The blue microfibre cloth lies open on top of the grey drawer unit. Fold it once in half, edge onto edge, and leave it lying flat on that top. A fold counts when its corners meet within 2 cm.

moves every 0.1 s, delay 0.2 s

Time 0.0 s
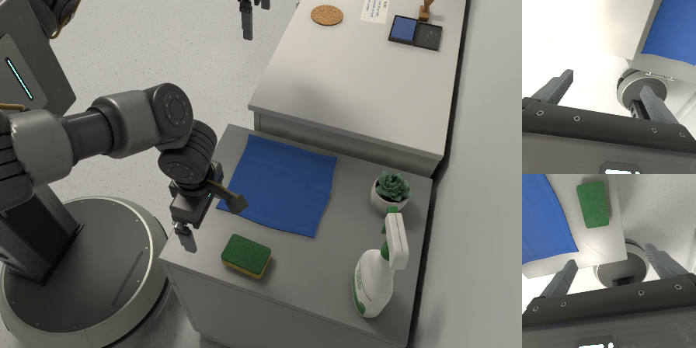C555 R472680345500600500467500406110e429582307 L496657464500600500468500405110e443567494

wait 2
L500499501
L499499503499501499500
L499499505498502499500
L498499508497503499500
L498498510497504499500
L497498511496505498500e488502513
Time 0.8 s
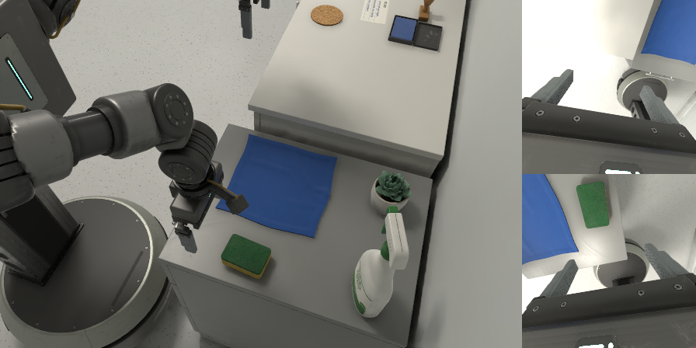C555 R472680345500600500467500406110e429582307 L495656465501600499466499406110e441568495

L497499512496506498500
L496500513495508497500
L495501513494509497500
L495503513493509496500e482512523
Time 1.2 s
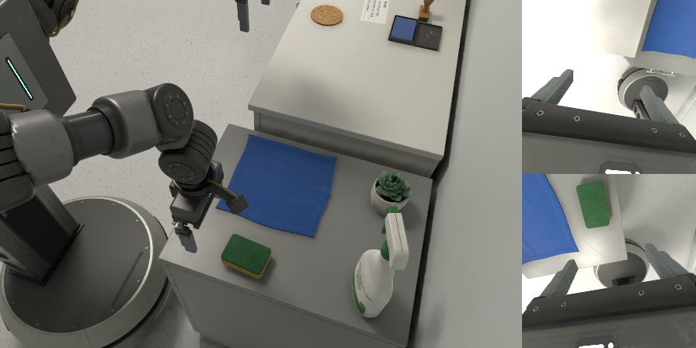C555 R472680345500600500467500406110e429582307 L494656470503600493460495409110e437569501

L494504512492510496500e481513523
L494505511492512495500e481516524
L494507509491514494500e481521525
L494510506490515493500e482525525
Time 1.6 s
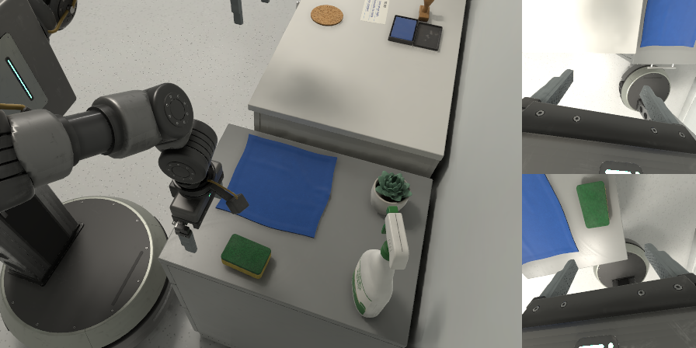C555 R472680345500600500467500406110e429582307 L492657475507598483448489416110e430574510

L494512502490517492500
L494513497489518490500
L496514492489520489500
L497515486488521488500
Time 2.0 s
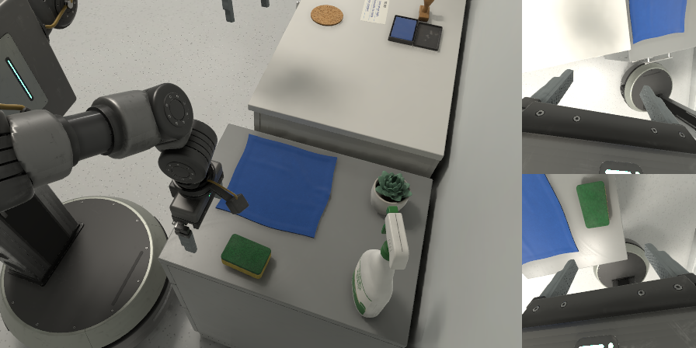C555 R472680345500600500467500406110e429582307 L490661478511594468430484431110e422584520

L498516480488523487500e495540517
L499515473488524485500e500544514
L501513467487526483500e504545511
L501511460487527480500e508546506
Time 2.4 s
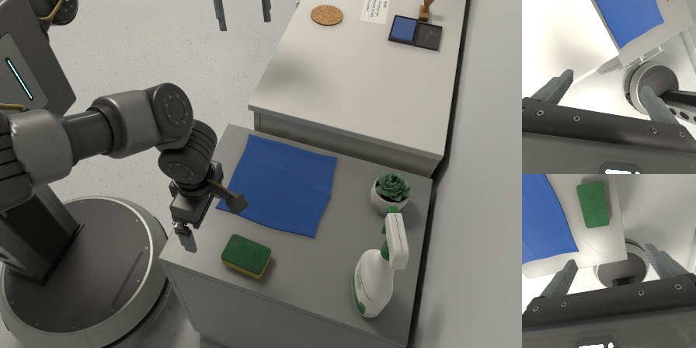C555 R472680345500600500467500406110e429582307 L489667472514585449410489457110e418599528

L502507454487528478500e513542501
L502503448488529476500e520540496
L501500443488530475500
L500495439488531472500e529534488
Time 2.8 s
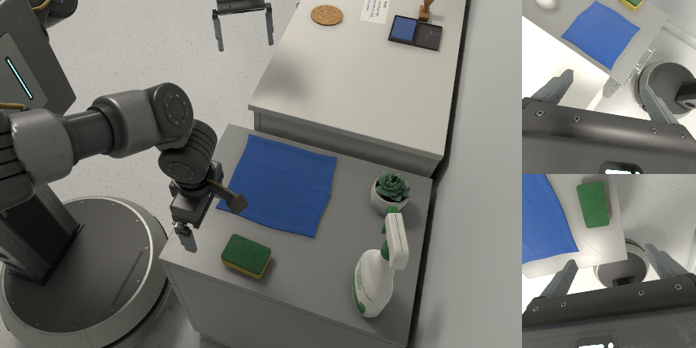C555 R472680346500600500467500406110e429582307 L489671457512570430401511494110e422617531

L498494443489532470500e531527484
L499493452492532467500e531519482
L500497465496530467500e527512482
L501500477498527467500e522507485
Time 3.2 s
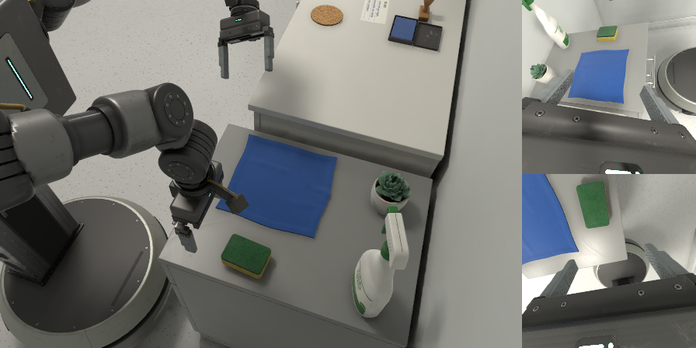C555 R472680345500600500467500406110e429582307 L490670433502555417419550531110e433631526

L502502485499526468500e519501487
L503503489499526469500e518498487
L504502489499526469500e519499486
L503503487499527469500e519499484
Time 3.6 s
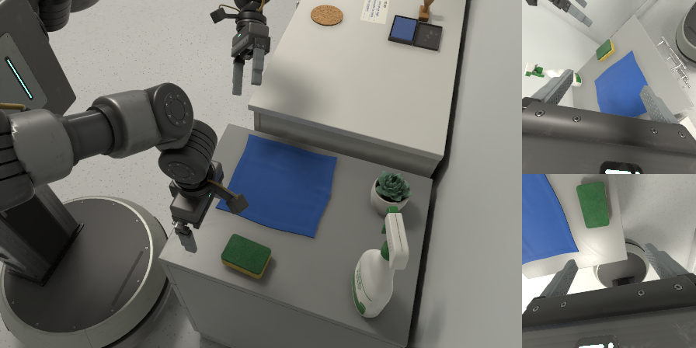C555 R472680345500600500467500406110e429582307 L490670422493554416467578553110e443635520

L503503486499527469500e520494484
L503502484498527470500e521492483
L504501482498528470500e522491480
L504502481498528470500e522490479
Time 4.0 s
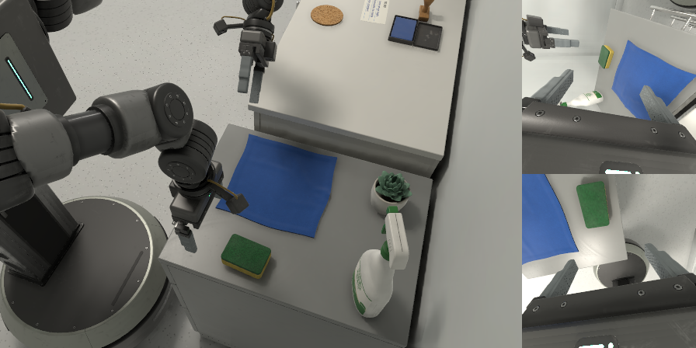C555 R472680345500600500467500406110e429582307 L492671417485557419524581553110e451634513

L505502481499529470500e522484477
L505502482499529471500e521482477
L505501483499529472500e519481476
L506499485500528472500e517479479
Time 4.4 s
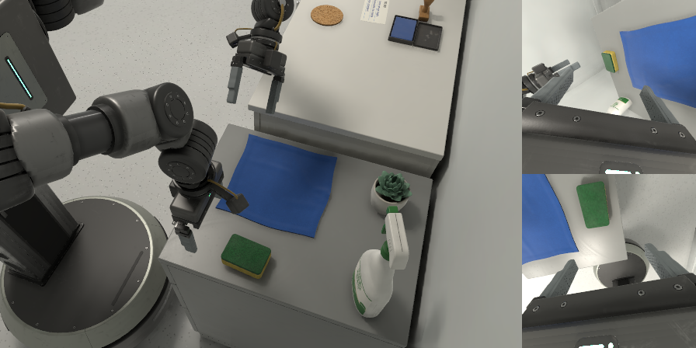C555 R472680345500600500467500406110e429582307 L493672409480563425572561532110e460629505

L507498488500527473500e514478479
L508498491501527475500e512475480
L509498492501527476500e511474478
L509497493502526477500e509474478
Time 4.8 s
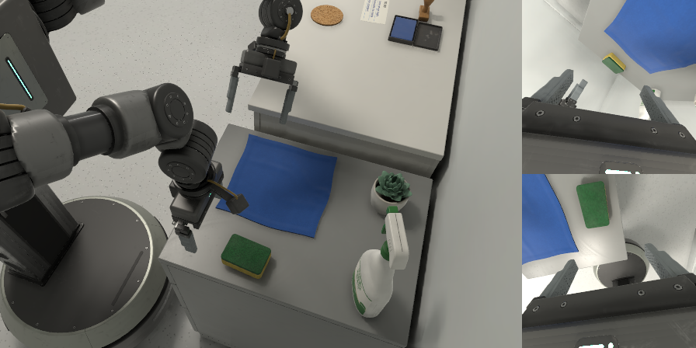C555 R472680345500600500467500406110e429582307 L496672403478572434596527497110e467621496

L511496494503525477500e507472479
L512496495504524478500e506472477
L514495496505523479500e504470477
L515495498506522480500e502469478
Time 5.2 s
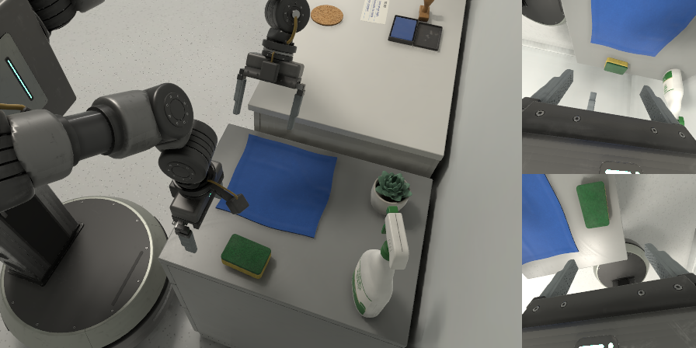C555 R472680345500600500467500406110e429582307 L500671401480580444592496462110e471610487

L516494500506520481500e500469478
L516493501506518483500e498471481
L516492503506517485500e497474482
L515491504506515486500e496476484
